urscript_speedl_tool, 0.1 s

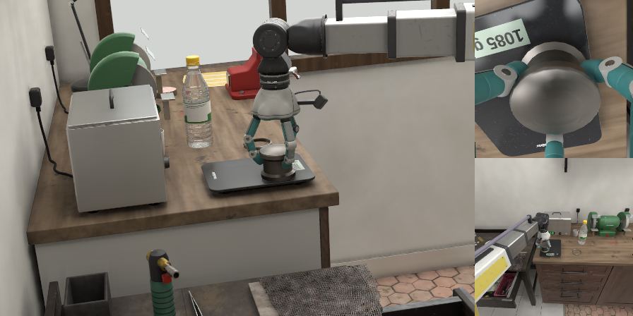R 46 542 1525, -1 100 -1, -59 -1 -81, 52, tips 0 -33 145, 29 17 146, -31 19 146. Camera 598, -2 33 94, 100 7 0

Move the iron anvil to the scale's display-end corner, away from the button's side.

speedl(in_tool([-0.001, 0.000, -0.049, -0.08, -0.01, 0.00]), a=5)
rq_move(187)
set_thumb([0.000, 0.000, 0.000])
set_index([0.000, 0.000, 0.000])
set_middle([0.000, 0.000, 0.000])
